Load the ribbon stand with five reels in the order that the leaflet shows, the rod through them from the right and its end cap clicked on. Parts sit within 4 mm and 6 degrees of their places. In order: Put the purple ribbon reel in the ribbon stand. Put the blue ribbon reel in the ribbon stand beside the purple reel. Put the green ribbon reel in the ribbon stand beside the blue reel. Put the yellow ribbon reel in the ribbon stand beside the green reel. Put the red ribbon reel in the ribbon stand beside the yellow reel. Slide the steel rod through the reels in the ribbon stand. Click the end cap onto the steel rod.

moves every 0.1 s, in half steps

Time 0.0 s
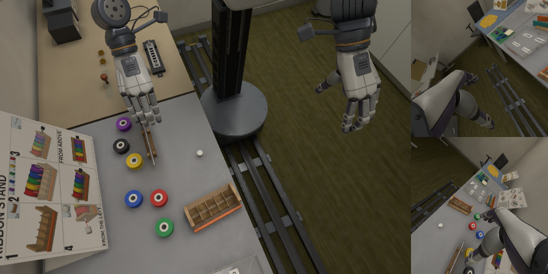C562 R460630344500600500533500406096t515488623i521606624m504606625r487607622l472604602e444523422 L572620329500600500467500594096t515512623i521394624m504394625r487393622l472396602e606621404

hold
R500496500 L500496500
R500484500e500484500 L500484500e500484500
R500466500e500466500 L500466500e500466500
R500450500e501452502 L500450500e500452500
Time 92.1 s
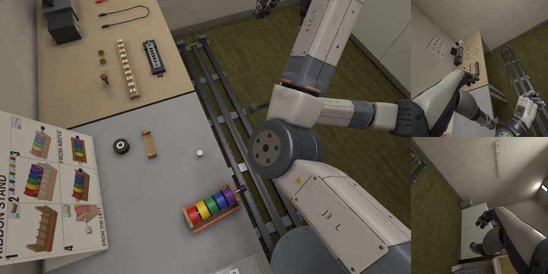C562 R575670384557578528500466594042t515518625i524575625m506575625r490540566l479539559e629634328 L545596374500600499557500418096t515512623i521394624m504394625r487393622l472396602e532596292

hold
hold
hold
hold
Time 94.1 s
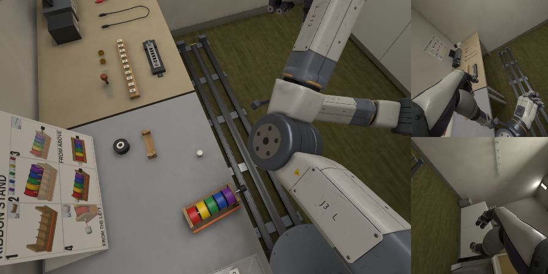C562 R576669384556578528501466594042t515518625i524575625m506575625r490540566l479539559e630635329 L546597375499600500555500417065t515508624i515401626m506456575r490460567l478461560e531597294

R484512454493484523500 L455572472493522513500t500487500i500511499e418512450
R481510446491482527500 L450582468493526513500t500489500i500510500e411506440
R481512443492480529500 L447590465493526513500t500487500i500512500e414506435
R481510443490480530500 L450590465493526513500t500487500i500513500e433518436
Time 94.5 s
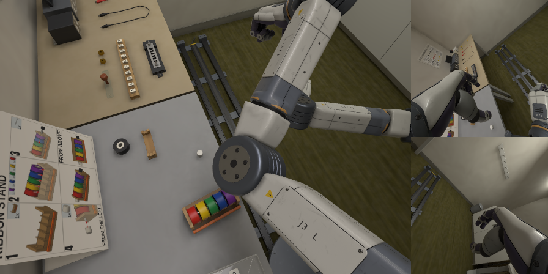C562 R572672375537588529495471595042t515518625i524575625m506575625r490540566l479539559e638640325 L536613369489599496541501409041t515492624i515416626m506456574r490460566l478461560e514599283

R480512442489480529500 L452592464492526516500t500489500i500511500
R480512445488480530500 L452590464495526516500t500491500i500505500e467546435
R480514442488480530500 L448590462495526516500t500499500i500503500e470546432
R479514440486480531500 L446590463495526516500t500488498i501515497m500500498r500500498l501500498
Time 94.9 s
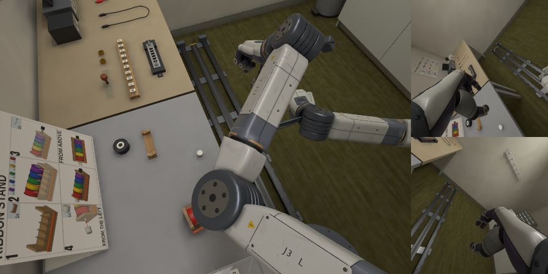C562 R567675363514596526487476596042t515518625i524575625m506575625r490540566l479539559e647644320 L526631362477597494524500403025t515481624i515426626m506457574r490460566l478461560e506606270

R479516440486480531500 L446590463498526517500t500499500i500503500m501500500r499500500l501500500
R480516442485482532500 L446592463498526517500t501485497i501513497m500500498r500500498l500500499
R482516441485482532500 L447594460499526518500t500503501i499493501m500500501r500500501l500500501
R479514440483482531500 L448592462499526518500
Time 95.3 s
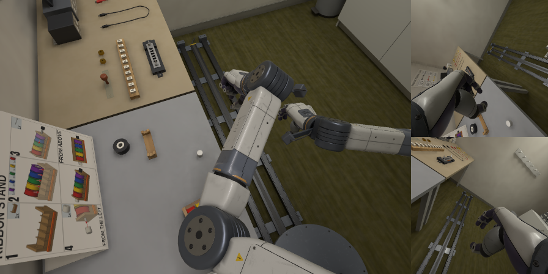C562 R562678351491598516479482596042t515518625i524575625m506575625r490540566l479539559e655647315 L515649355465593498506500400010t516472623i516436624m506457573r490460565l479461559e500612256

R479516440483482531500e543506484 L447592460501528517500
R480516442483482531500 L448592462501528517500
R480518442482482532500 L447592460502526519500e482508438
R479518443480484530500 L448590462503526518500
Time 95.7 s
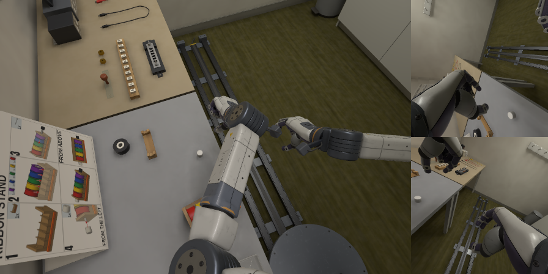C562 R557681339469595503470488595042t515518625i524575625m506575625r490540566l479539559e663648311 L504667348453588506487500401022t515479625i515428625m506457574r490460566l479461560e497615243

R477518442480484530500 L447592460503526518500
R477518442479484529500 L449590464505526516500
R477520442479484529500 L454582467504522515500
R477518444479486529500 L462564474504518512500
